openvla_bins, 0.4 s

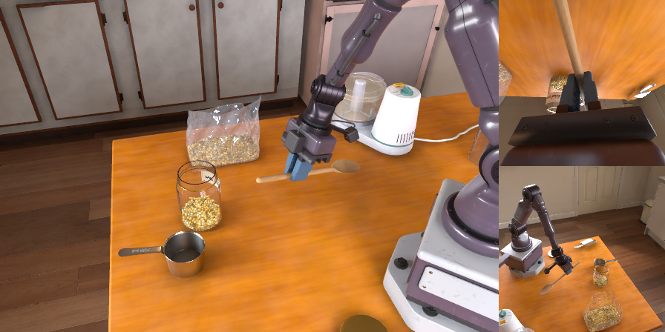R 96 12 844, -27 83 48, 54 55 -64, 11. Camera 664, 0 -78 -62

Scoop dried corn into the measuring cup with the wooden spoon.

84 93 88 98 81 140 0
